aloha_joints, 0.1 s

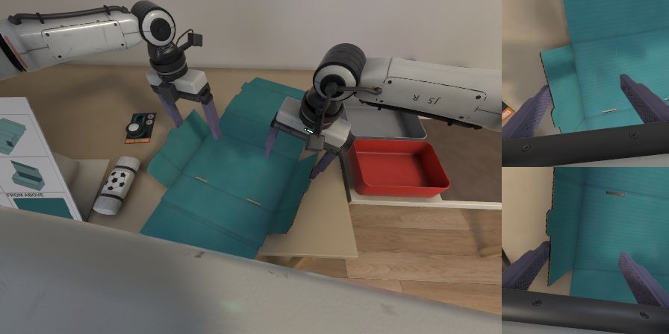R joints 84 21 -96 94 -96 75 -93, 452 -19 82, 3 12 -99, 22 97 13, 110. L joints 83 45 -93 85 92 -78 26, 511 240 81, -3 -12 -99, -22 -97 13, 111. Torso joints 368. Base. Head 12 58. Camera 137 14 542, 52 11 -85, 21 -98 0
[1.448, 0.794, -1.623, 1.491, 1.610, -1.368, 0.459, 0.86, 1.466, 0.360, -1.671, 1.646, -1.674, 1.315, -1.616, 0.86, 0.368, 0.000, 0.000, 0.000, 0.208, 1.012]

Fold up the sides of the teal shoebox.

[1.442, 0.785, -1.619, 1.501, 1.615, -1.363, 0.474, 0.86, 1.463, 0.337, -1.667, 1.622, -1.675, 1.308, -1.616, 0.86, 0.368, 0.000, 0.000, 0.000, 0.208, 1.012]
